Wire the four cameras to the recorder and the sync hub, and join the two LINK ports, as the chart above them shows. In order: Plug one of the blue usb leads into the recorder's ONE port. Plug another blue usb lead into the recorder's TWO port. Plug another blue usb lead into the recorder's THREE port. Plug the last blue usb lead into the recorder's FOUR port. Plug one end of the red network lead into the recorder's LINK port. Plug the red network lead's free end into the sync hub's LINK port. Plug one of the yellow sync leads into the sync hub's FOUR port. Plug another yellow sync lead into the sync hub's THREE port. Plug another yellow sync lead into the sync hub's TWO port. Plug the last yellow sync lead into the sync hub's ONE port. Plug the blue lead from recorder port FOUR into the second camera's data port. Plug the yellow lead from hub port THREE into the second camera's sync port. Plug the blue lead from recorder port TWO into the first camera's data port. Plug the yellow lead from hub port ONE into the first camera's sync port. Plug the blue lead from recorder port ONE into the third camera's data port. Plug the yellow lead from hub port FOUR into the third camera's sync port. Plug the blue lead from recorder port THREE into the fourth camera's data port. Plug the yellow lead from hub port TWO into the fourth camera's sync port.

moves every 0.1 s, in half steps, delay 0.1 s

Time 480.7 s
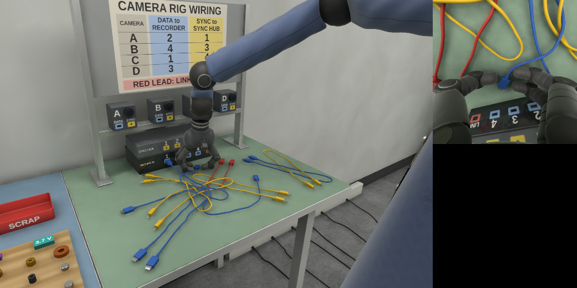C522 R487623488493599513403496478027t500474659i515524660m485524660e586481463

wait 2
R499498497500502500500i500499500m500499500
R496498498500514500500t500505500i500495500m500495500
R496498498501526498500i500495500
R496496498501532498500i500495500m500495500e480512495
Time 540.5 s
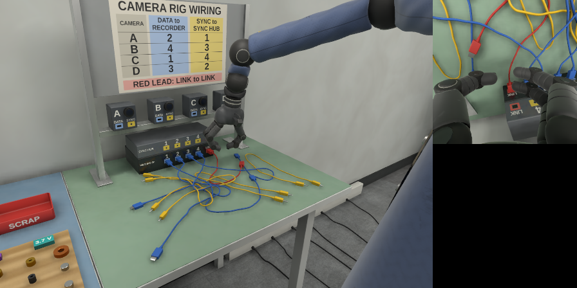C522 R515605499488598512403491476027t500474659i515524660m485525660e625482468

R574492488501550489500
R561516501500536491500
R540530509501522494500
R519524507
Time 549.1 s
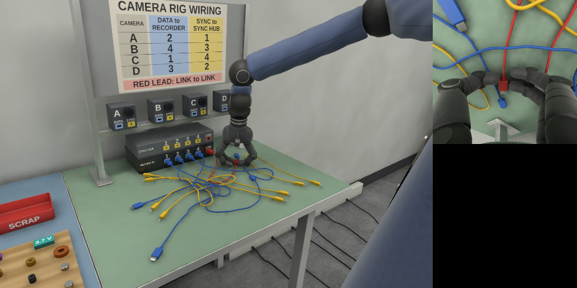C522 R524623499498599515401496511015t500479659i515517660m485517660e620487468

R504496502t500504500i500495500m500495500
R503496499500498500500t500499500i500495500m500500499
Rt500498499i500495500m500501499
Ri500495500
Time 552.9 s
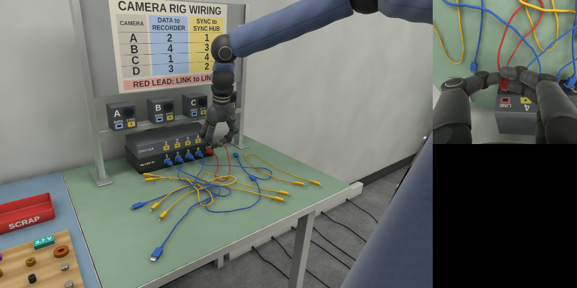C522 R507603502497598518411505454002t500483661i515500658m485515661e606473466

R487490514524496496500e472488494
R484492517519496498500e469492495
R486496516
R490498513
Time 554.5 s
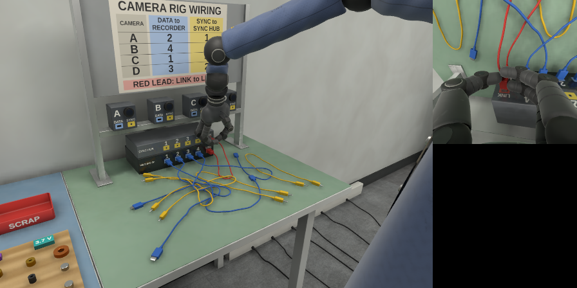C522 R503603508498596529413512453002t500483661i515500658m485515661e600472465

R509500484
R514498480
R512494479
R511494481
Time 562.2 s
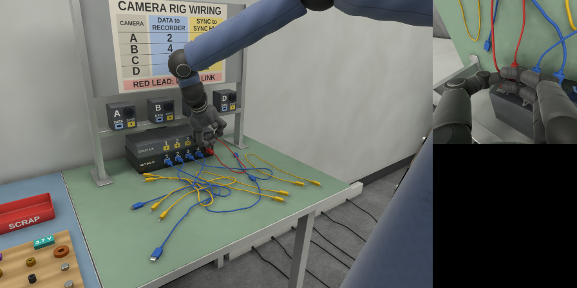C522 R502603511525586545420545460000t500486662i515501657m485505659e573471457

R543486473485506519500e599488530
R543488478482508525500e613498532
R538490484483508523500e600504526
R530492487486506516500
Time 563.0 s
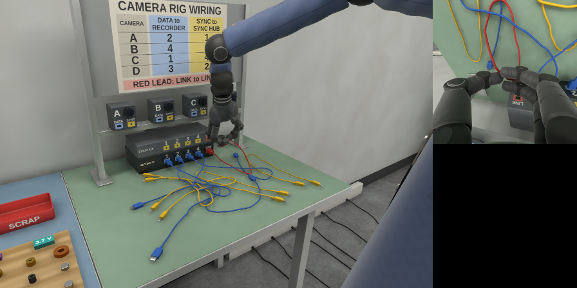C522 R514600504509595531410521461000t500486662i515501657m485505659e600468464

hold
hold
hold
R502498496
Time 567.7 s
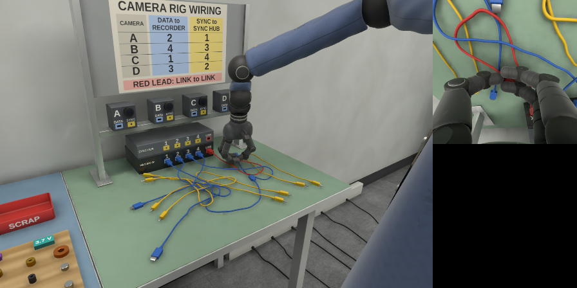C522 R524619500500598518404505473000t500487661i515502657m485504657e617482468

Rt500488498i500518503m500519503
Rt500487498i500520503m500517502
Rt500492500i500513501
Rt500498500i500506501m500503500
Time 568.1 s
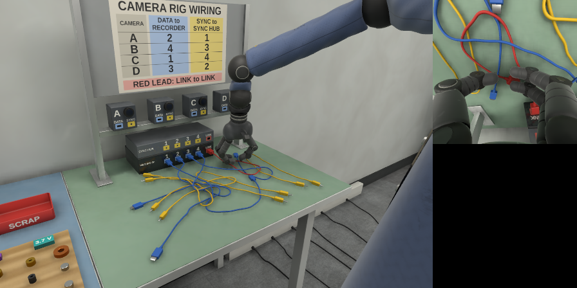C522 R524619500500598518404505473026t500474659i515522660m485524660e617482468

hold
hold
hold
hold
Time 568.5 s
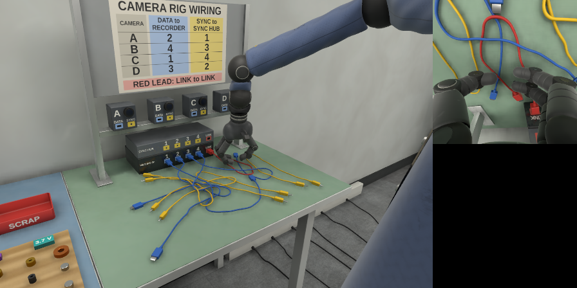C522 R524619500500598518404505473027t500474659i515524660m485524660e617482468

hold
R495490506496484500500t500505500i500495500m500495500e498494499
R492484514491468500500t500506498i500497499m500497499e498490499
R492482518489458499500t500504500i500497500m500497500e494492499
R491486520487452499500t500503499i500497499m500498499e483494499
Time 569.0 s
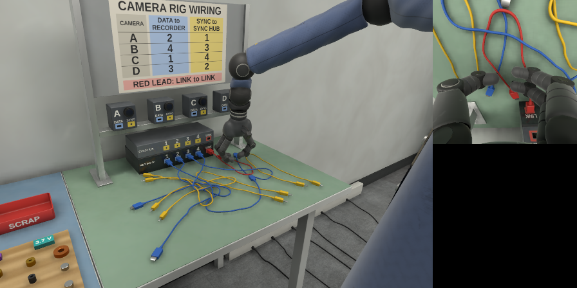C522 R523617503498599512411504454019t500479658i515521660m485521660e617479468

R488490521486452496500t500506497i500494498m500494498
R488496521488458497500t500500499i500499500m500499500
R486512520494472499500t500498501e475528502
R492528518498488499500e480552504
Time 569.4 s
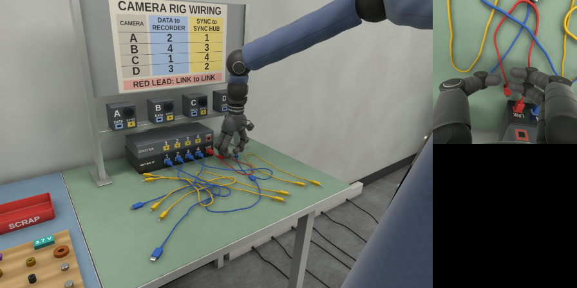C522 R520617508497600503429500430015t500481657i515518659m485518659e612480467

R495532511m500501501e483548503
R498526504500500500500t500499501
R498510499
R500502496
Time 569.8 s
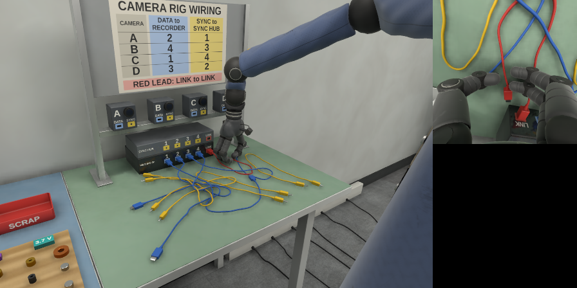C522 R520622510498600502430500429017t500480658i515519660m485519660e610485468

hold
hold
Rt500504500i500496500m500496500
Rt500505500m500495500
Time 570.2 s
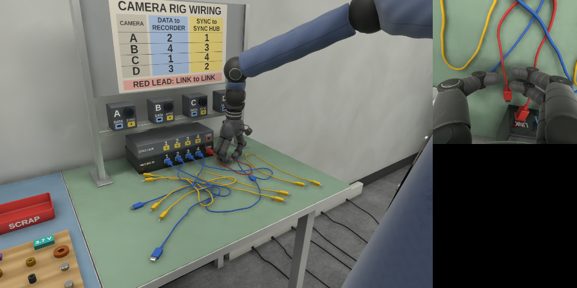C522 R520622510498600503430500429016t500480658i515518660m485519660e610486468

Ri500495500m500495500
Rt500504500i500495500m500495500
Rt500503500i500495500m500495500
Rt500503500i500495500m500495500
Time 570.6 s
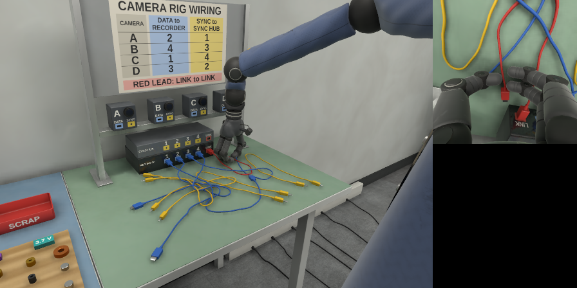C522 R520622510498600503430501429005t500484658i515512660m485513660e610485468

Rt500504500i500495500m500495500
Ri500495501m500495500
Rt500504500i500495500m500495499
Rt500505500i500495499m500494499
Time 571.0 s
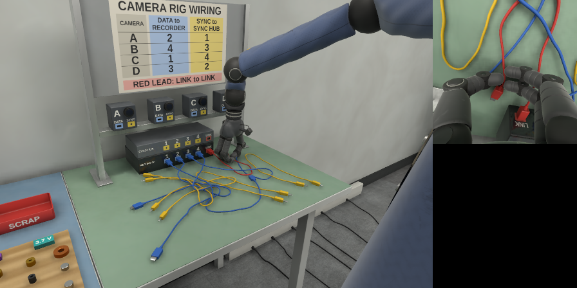C522 R520623510498600503430501429000t500487658i515508661m485508661e610486468

Ri500495499
Rt500506497i500495497m500495497
Rt500512493i500489494m500490494
Rt500516489i500486491m500486491
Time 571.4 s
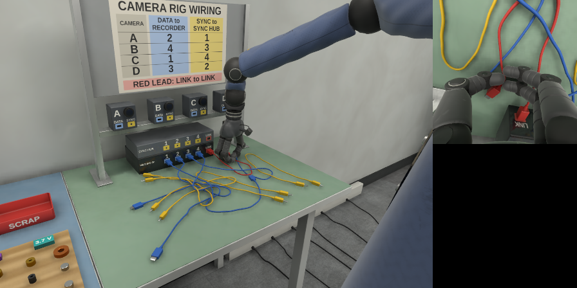C522 R520623510498600503430500429000t500489659i515505660m485506660e610486468

hold
hold
hold
hold
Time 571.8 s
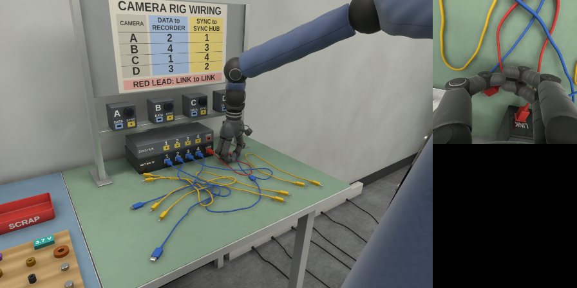C522 R520623510498600503430500429000t500490659i515505660m485504660e610486468

hold
hold
hold
R499494497
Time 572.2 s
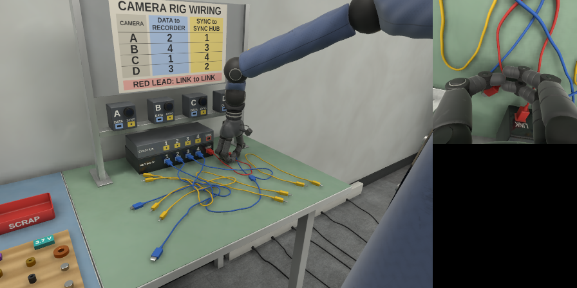C522 R520623510498600503430500429000t500490659i515505660m485504660e610486468

R499486497
R500472496t500514490i500487492m500489493
R502458496t500511493i500490494m500492495
R511458496t500508495i500492496m500495497
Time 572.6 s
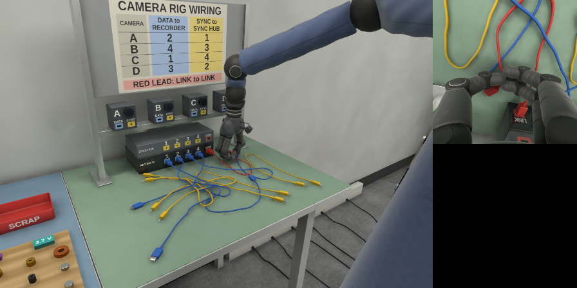C522 R520618509497600502430500429000t500490659i515505660m485504660e612483468

R517466497t500507495i500493496
R514482498
hold
hold
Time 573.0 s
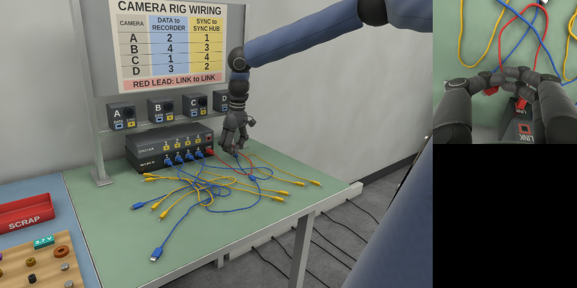C522 R522614509497600502430500429000t500489659i515505660m485504660e615481468

R497496497
hold
hold
hold
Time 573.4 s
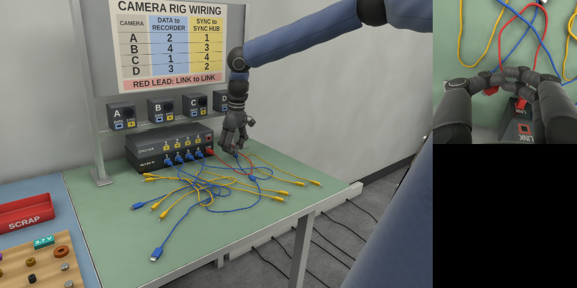C522 R522614509497600502430500429000t500489659i515505660m485504660e615481468

R520494505500512500500
R540490509500528500500
R553488513500542500500e541504501
R558488513500552500500t500508495i500492496
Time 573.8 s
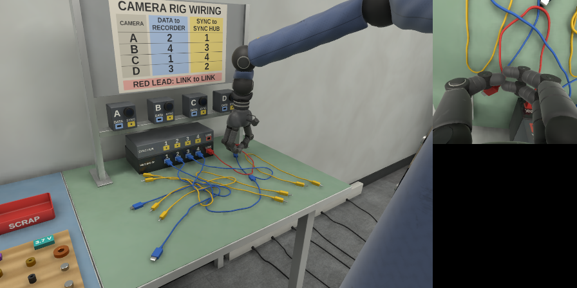C522 R529613511498600503418500443000t500489659i515505660m485504660e621481468

R561490515500560500500t500510494i500491495m500493496
R562494518501562498500t500512493i500490494m500492495
R562500518501554498500t500513491i500488493m500491494
R560508514500542500500t500514490i500487492m500489493
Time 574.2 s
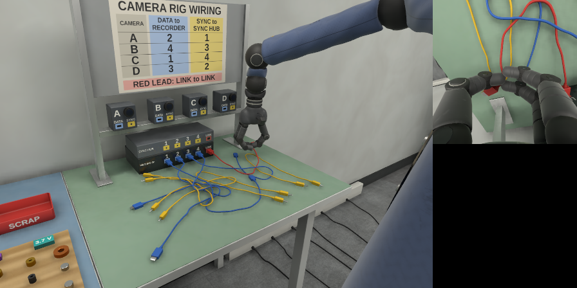C522 R543612516500600504401500483000t500490659i515505660m485504660e633484468

R554520512500524500500t500516489i500486491m500488492e531520499
R550530512e522520499
R530534507t500514490i500487492m500489493e506520501
R514530502t500511493i500490494m500492495
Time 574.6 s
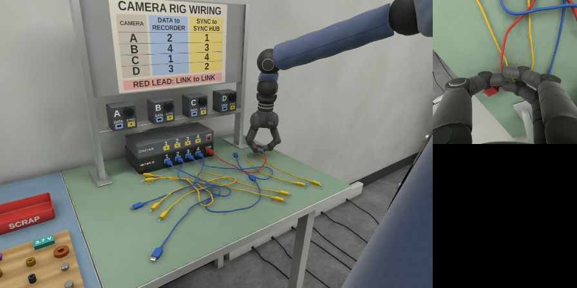C522 R553618518500600504400500494000t500490659i515505660m485504660e639487467

R504516500t500508495i500492496m500495497
Rt500507495
hold
hold
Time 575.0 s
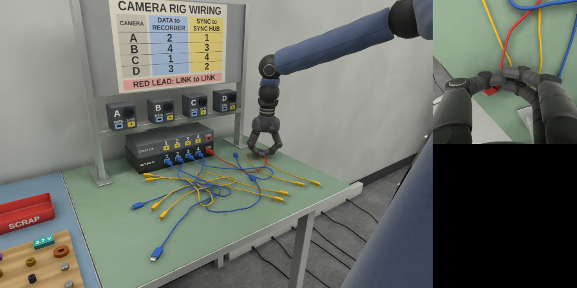C522 R554621519500600504400500494000t500489659i515505660m485504660e640488467

Ri500493496
R499498497m500496497
Rt500501497i500501498m500503499
Rt500491499i500513499m500514500
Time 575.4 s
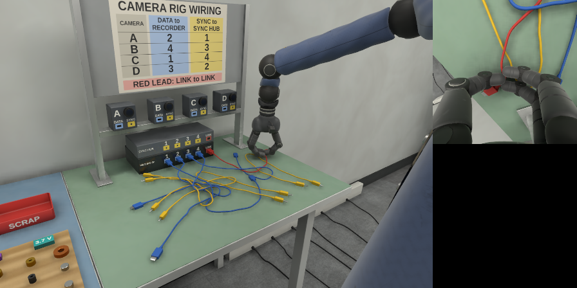C522 R554621519500600504400500493000t500489658i515505660m485504659e640488467

Rt500485501i500517500m500518500
Rt500485502i500518501m500519501
Rt500492501i500510501m500510501
Rt500498500
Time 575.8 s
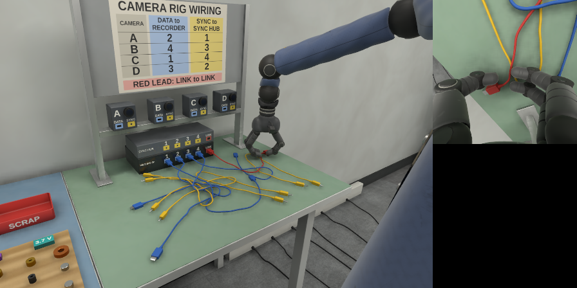C522 R553621519500600504400500493027t500474659i515524660m485524660e640488467

hold
hold
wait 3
R501474498500506500500
R502454501502516501500
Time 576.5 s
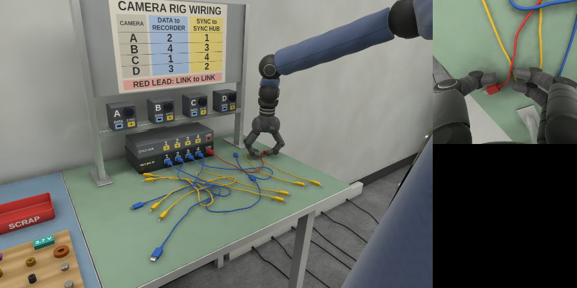C522 R554621519500600504400500494028t500474659i515524660m485524660e640488467

R503452503504536502500
R503462503506556501500
R505466509507570499500e496498500
R507468514509580500500e493500501
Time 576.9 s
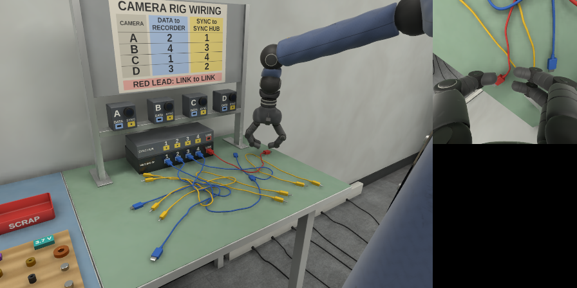C522 R554611521501600508405499533028t500474659i515525660m485524660e643486467

R511474520510580498500e486506502
R513482524508574497500e470496504
R513492524506560496500e461488504
R512498523504542495500e468494503
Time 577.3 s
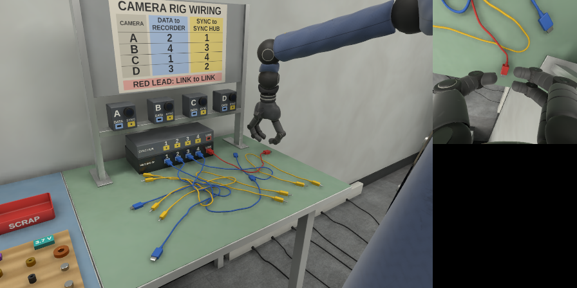C522 R557608526508599511436497577028t500474659i515525660m485524660e639484467

R509502513503522497500
hold
R501496498500500500500
hold
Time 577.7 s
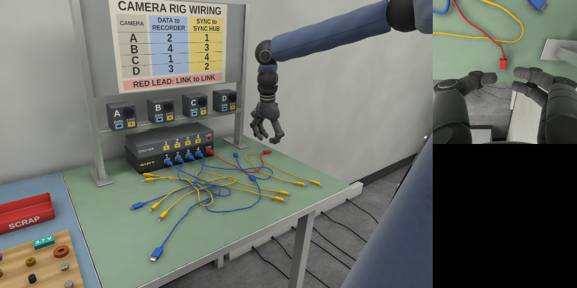C522 R559608528510599511444497583028t500474659i515525660m485524660e637484467

hold
R492518490500496500500
R487538485500494500500
R489548486
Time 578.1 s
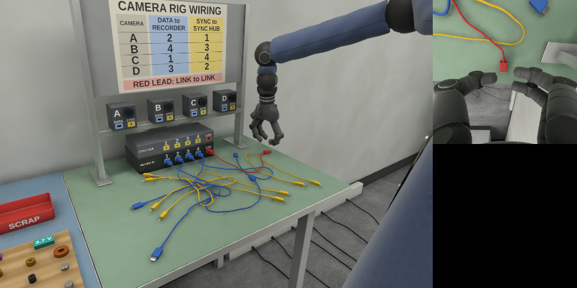C522 R557613527510599511442497581028t500474659i515525660m485524660e636486468

R493546490502498501500
R498538495502498501500
R500526496e488514501
R499512497e488506501
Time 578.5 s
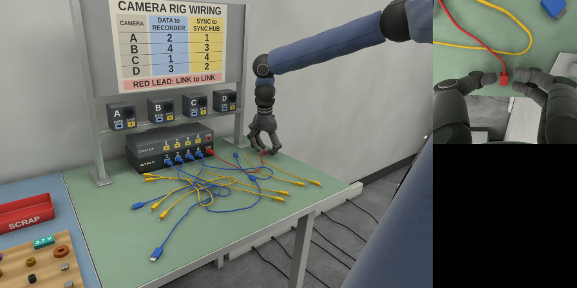C522 R557622526510599511441497581028t500474659i515525660m485524660e634491468

Re496508500
hold
hold
hold
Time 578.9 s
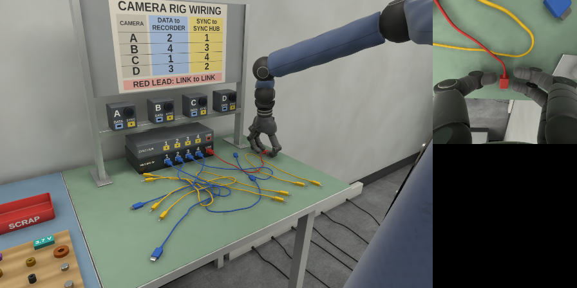C522 R556622526510599512441496581028t500474659i515525660m485524660e634491468

hold
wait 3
Rt500507500i500495500m500495500
R500496496
Ri500495500m500495500
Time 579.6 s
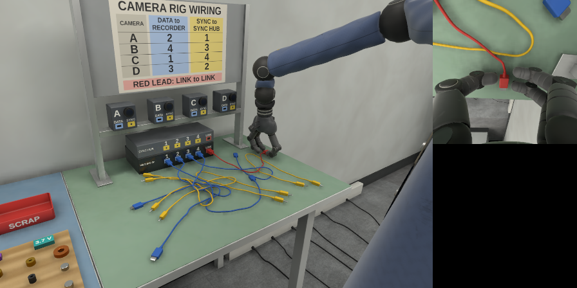C522 R556622526510599512441496581019t500479659i515521660m485521660e634491468

Rt500503500i500495500m500495500
Ri500495500m500495500
Rt500503500i500495500m500495500
Rt500498500i500495500m500500499
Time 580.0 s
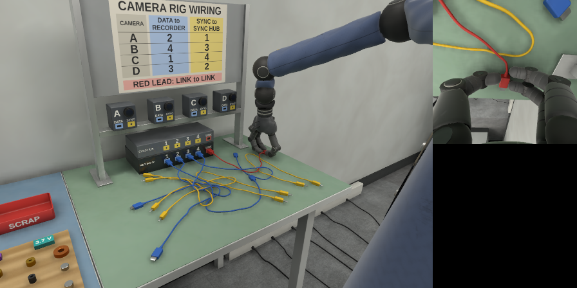C522 R556622526510599512441496581012t500482659i515516660m485517661e634491468

Rt500498499i500495500m500501499
Rt500498499i500494500
Ri500494500
Ri500494500
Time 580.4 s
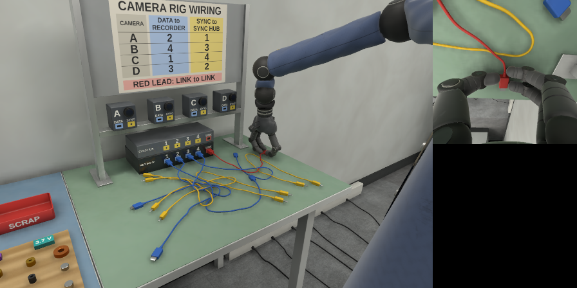C522 R556622526510599512441496581012t500479659i515510661m485518660e634491468

Ri500494499
Rt500504498i500497497m500498499
Rt500511495i500493495m500493497
Rt500516491i500489492m500488494
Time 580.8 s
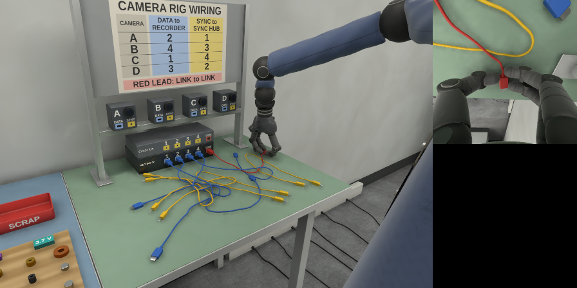C522 R557622526510599512441496581010t500480658i515508660m485517660e634491468

Rt500517491i500487492m500487494
hold
Rt500517490i500486492
Rm500487494
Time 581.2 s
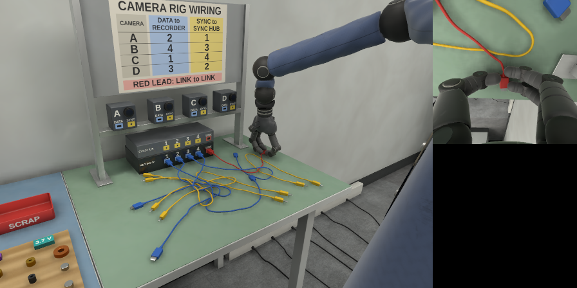C522 R556622526510599512441496581008t500481659i515508660m485516659e634491468

Rt500517490
R499496497
R499492497
R500484496
R502474495
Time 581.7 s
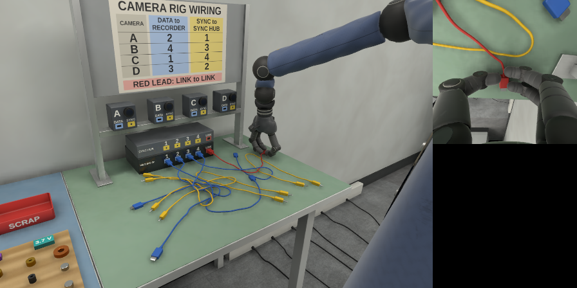C522 R556621526510599512441496581007t500481659i515508660m485515659e634490468

R504466491
R505462489
R504468491
R501484494
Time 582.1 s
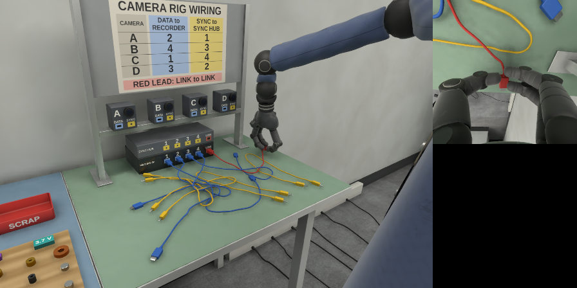C522 R557615524509599512441496581007t500481659i515507660m485515659e638487467

hold
hold
hold
R480484486500478500500
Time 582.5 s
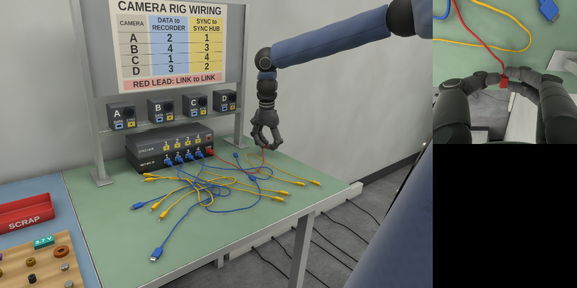C522 R557614524510599512441496581007t500481659i515507660m485515659e637487467

R460472477500454500500e485478500
R444464472502440501500e487474499
R437464469504434502500e487476499
R435468468505432504500e492478498
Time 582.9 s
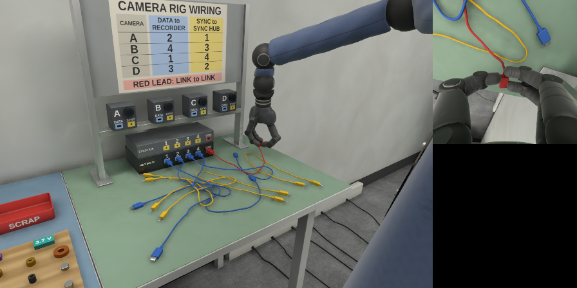C522 R548609520505599515417496555007t500481659i515507660m485515659e635481467

R431470468504432506500e495478498
R427474467501432507500
R422478464500430509500
R417486464500432509500
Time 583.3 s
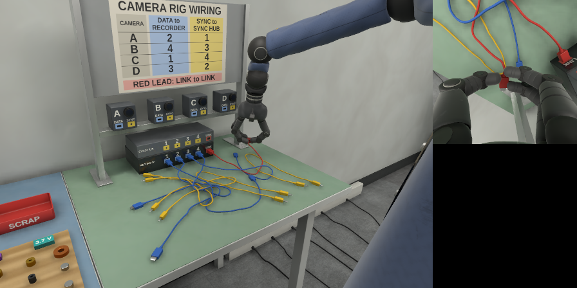C522 R533604513493598516401491507007t500482659i515507660m485515659e633477467

R414490463498434508500e466498502
R417494464498438508500e455496502
R426496470499446506500
R439498474498456504500
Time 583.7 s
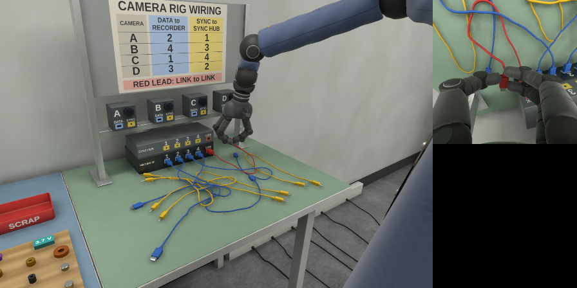C522 R516603507482598510407487465007t500482659i515507660m485515659e627475467

R454496481499468502500
R475498488499482502500
hold
hold
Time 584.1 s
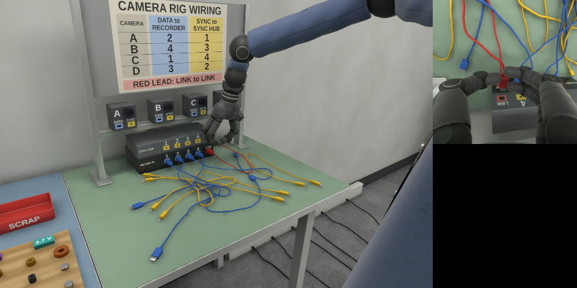C522 R506603503479598504420485443007t500482659i515507660m485515659e620475467

hold
hold
hold
hold
R494496508501500503500
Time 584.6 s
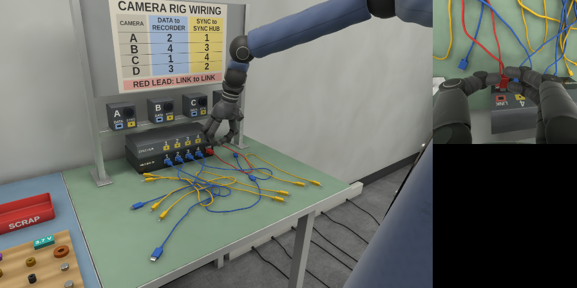C522 R506603503478598504419485443007t500482659i515507660m485515659e620475467

R489496519e492508503
R488496521501500503500e481504502
R488496517
R491500511
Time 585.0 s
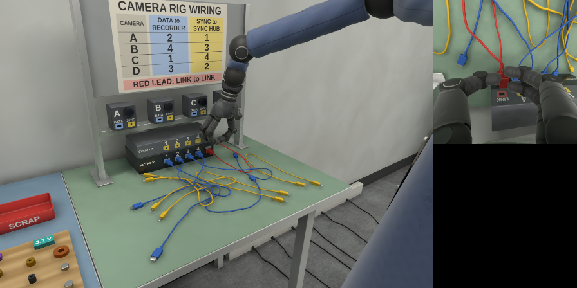C522 R504603507477597504420483443007t500482659i515507660m485515659e618475467

R491496509
R492498507
R493502506
R496500505
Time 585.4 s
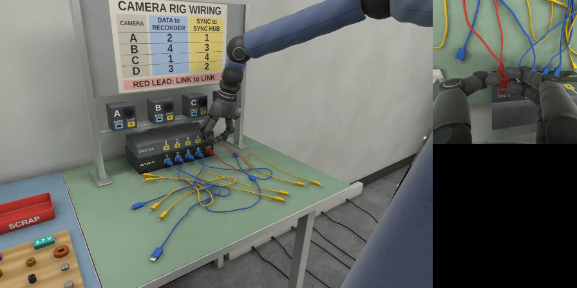C522 R503603509477597504420483443007t500482659i515507660m485515659e616476467

R497498503
R494498504
R494496504
hold
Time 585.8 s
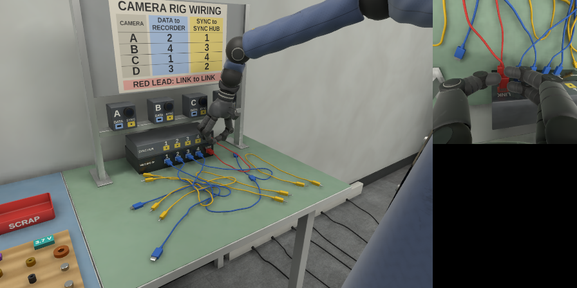C522 R502603511476597505420483443007t500482659i515507660m485515659e615477467

hold
R497496503
R493496506
R492496507
